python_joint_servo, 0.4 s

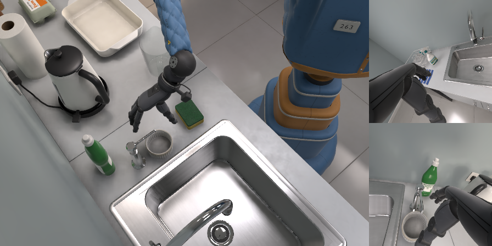R joints 111 94 -123 112 41 -69 113, 426 -594 1002, 27 7 -96, 25 -97 0, 96, tips 17 -13 122, 29 107 123, 6 107 125, -18 107 121. L joints 121 13 -85 106 -98 95 -88, 431 -21 1259, 0 0 -100, -100 0 0, 96, tips 17 13 122, 29 -106 123, 6 -107 125, -18 -107 121. Torso joints 430. Camera 872 -414 1910, -45 -9 -89, -11 99 -4
right.servo_j([1.934, 1.641, -2.153, 1.948, 0.720, -1.203, 1.970])
right.gripper.move(0.096)
right.move_thumb(0.017, -0.013, 0.122)
right.move_index(0.029, 0.107, 0.123)
right.move_middle(0.006, 0.107, 0.125)
right.move_ring(-0.018, 0.107, 0.121)
left.servo_j([2.108, 0.228, -1.491, 1.844, -1.708, 1.655, -1.537])
left.gripper.move(0.096)
left.move_thumb(0.017, 0.013, 0.122)
left.move_index(0.029, -0.106, 0.123)
left.move_middle(0.006, -0.107, 0.125)
left.move_ring(-0.018, -0.107, 0.121)
torso.move(0.430)

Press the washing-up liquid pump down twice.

right.servo_j([1.865, 1.409, -1.939, 1.753, 0.934, -1.499, 1.718])
right.move_index(0.029, 0.106, 0.123)
right.move_ring(-0.018, 0.106, 0.121)
left.servo_j([2.117, 0.227, -1.482, 1.838, -1.701, 1.662, -1.543])
torso.move(0.425)
